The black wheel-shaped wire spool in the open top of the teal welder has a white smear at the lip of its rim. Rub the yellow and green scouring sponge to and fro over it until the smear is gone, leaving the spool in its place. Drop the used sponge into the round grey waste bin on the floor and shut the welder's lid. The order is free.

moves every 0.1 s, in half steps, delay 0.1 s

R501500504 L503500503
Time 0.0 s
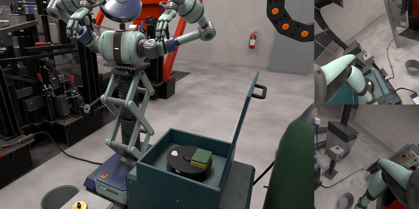C522 R407523532500600501454500411096t515488623i521606624m504606625r487607622e353488604 L508525531500600501546499589096t515512623i521394624m504394625r487393622e576519598

L503498501
L506498493499496503500
L511498479500492504500e494492462
L517498461498488507500e494500446
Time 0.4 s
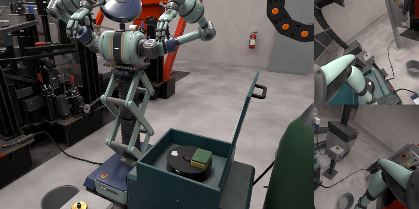C522 R407523532500600501454501411096t515488623i521606624m504606625r487607622e353488604 L508525529498600501543500590096t515512623i521394624m504394625r487393622e576519597

L523500442499482509500e495506438
L528504427500476511500e492508430
R501498502 L533510414498470511500e490516424
L539518401499464513500e487522417
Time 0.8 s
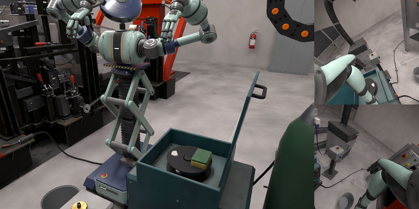C522 R407523532500600501454501411096t515488623i521606624m504606625r487607622e353489604 L514526512490599500526503596096t515512623i521394624m504394625r487393622e576523587

L543532394501460515500e484532410
L548548385503456514500e480542405
L552564379505452513500e474552401
L554582378506448510500e469564398
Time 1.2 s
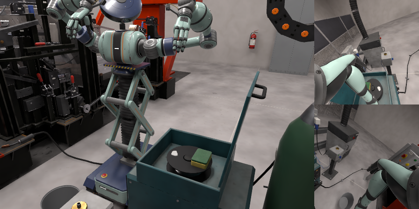C522 R407523532500600501454501411096t515488623i521606624m504606625r487607622e353489604 L524538482479598498488500599096t515512623i521394624m504394625r487393622e574530572

L554600385509446507500
L553616394510446505500
L551632405511444500500
L546638420509446496500
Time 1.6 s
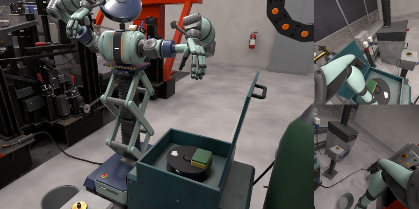C522 R407523532500600501454500411096t515488623i521606624m504606625r487607622e353488604 L534559461477597497454492588096t515512623i521394624m504394625r487393622e568542557

L539640435509450495500e439596421
L533640453509454490500e433600427
L528634468509458486500
L524624480507462484500
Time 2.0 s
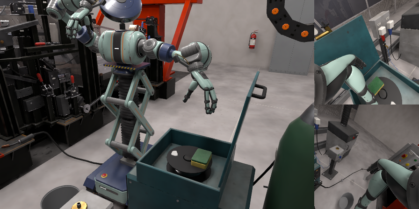C522 R407523532500600501454501411096t515488623i521606624m504606625r487607622e353488604 L541589449485599498426490566096t515512623i521394624m504394625r487393622e558559546

L520608490505468485500
L515594499505474485500e441564463
L510576505503480486500
L509560507504484488500
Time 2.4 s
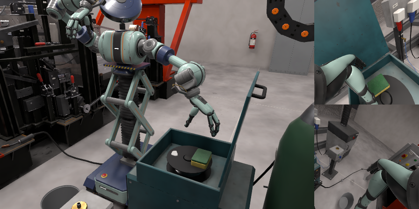C522 R407523532500600501454501411096t515488623i521606624m504606625r487607622e353489604 L545612447497600500413498548096t515512623i521394624m504394625r487393622e551569542

L507538506501490491500
L502518506500494496500
L502506506
hold
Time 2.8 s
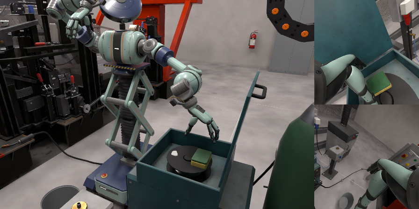C522 R407523532500600501454501411096t515488623i521606624m504606625r487607622e353488604 L545616447500600500411500545096t515512623i521394624m504394625r487393622e549572540

hold
hold
hold
L505498507
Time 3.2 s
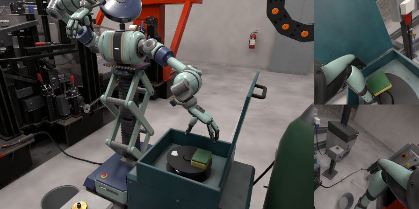C522 R407523532500600501454501411096t515488623i521606624m504606625r487607622e353489604 L545616447500600500411500545096t515512623i521394624m504394625r487393622e549572540

L505496509
hold
hold
L501502504
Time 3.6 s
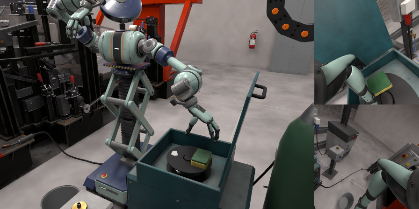C522 R407523532500600501454501411096t515488623i521606624m504606625r487607622e353489604 L546615447500600500411500545096t515512623i521394624m504394625r487393622e549572541

L508518499t500497501i500503501m500504500r500504500
L513534495t500496501i500505501m500505500r500505500
L516552492t500495501m500505500r500505500
L515562490498502501500t500496501i500505500m500505500r500505500
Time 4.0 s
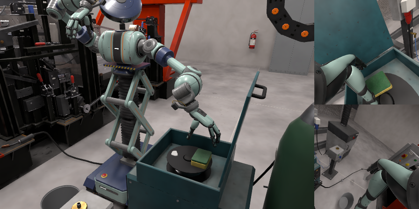C522 R407523532500600501454501411096t515488623i521606624m504606625r487607622e353489604 L548623445500600501411500545094t515508624i521399625m504398625r488398622e547574540

L511562496t500494501i500503500m500502500
L507558502t500483502i500509501m500504500r500502500
L503546503t500499500i500501500m500501500
L501530504i500498500
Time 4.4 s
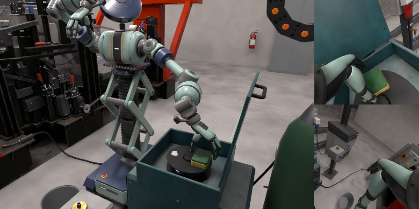C522 R407523532500600501454501411096t515488623i521606624m504606625r487607622e353489604 L549636443500600500411500546080t515499626i521405626m504402625r488401622e544579540

L502516506
Li500498500
hold
hold
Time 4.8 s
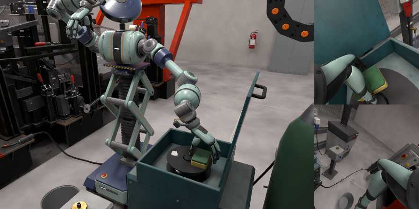C522 R407523532500600501454501411096t515488623i521606624m504606625r487607622e353489604 L549638443500600500411500546088t515504625i521402626m504402625r488401622e543580540

hold
Lt500499500i500501500m500502500r500502500
Lt500496500i500504500m500505500r500505500
Lt500493500i500508500m500509500r500508500
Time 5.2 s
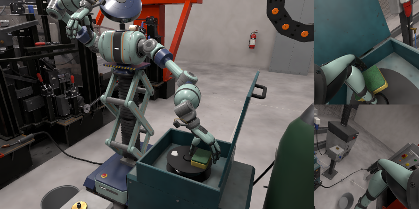C522 R407523532500600501454501411096t515488623i521606624m504606625r487607622e353489604 L549638443500600500411500546084t515503625i521403626m504404625r488403622e543580540

Lt500490500i500510500m500510500r500510500
Lt500490500i500510500m500511500r500511500
Lt500490500i500510500m500511500r500511500
Lt500491500i500511500m500511500r500511500
